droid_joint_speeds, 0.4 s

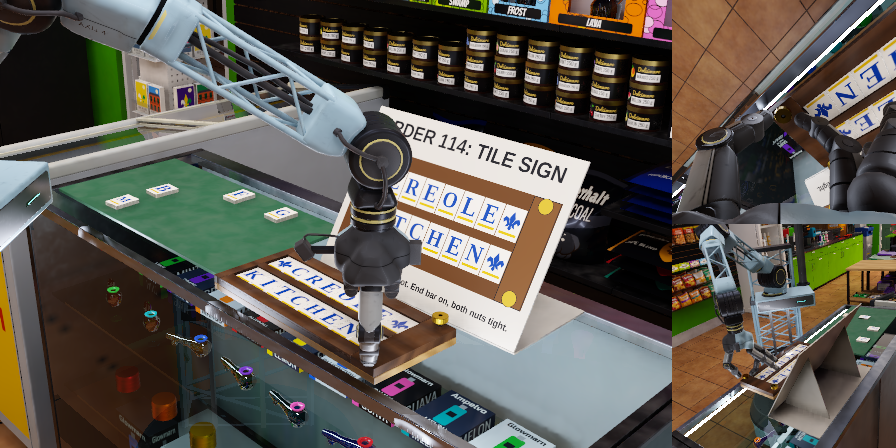R joints 42 50 43 89 -38 57 -79, 780 -177 57, -1 1 -100, -3 100 1, 28, tips 0 -27 176, 30 125 157, 0 25 178, -30 124 157. Torso joints 581. Camera 817 -1238 678, -7 92 -39, 100 8 1

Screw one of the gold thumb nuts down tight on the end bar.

[0.17, 0.16, 0.33, -0.01, -0.32, 0.18, -1.55, 0.81, 0.000, 0.000, 0.000, 0.000, 0.000, 0.000, 0.000, 0.000, 0.000, 0.000, 0.000, 0.000, -0.002]
